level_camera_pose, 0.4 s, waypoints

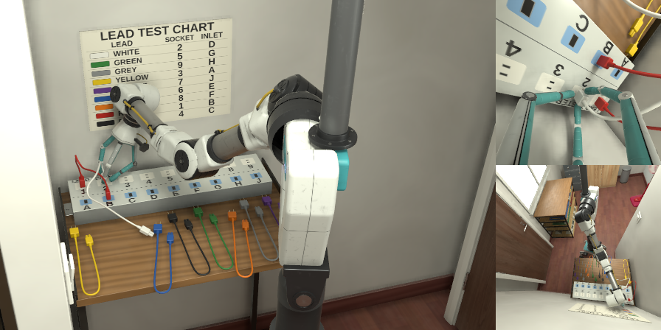R -392 1231 1751, -42 90 -13, -86 -44 -27, 27, tips 0 -16 197, 20 9 199, -19 9 198. Base. Camera 2116, 2 56 83, 100 -3 0
R402808688458590487414456473027t500500500i500500500m500500500 B500500500

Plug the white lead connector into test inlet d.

R407801686459590487414457473034t500492502i500502501m499502501
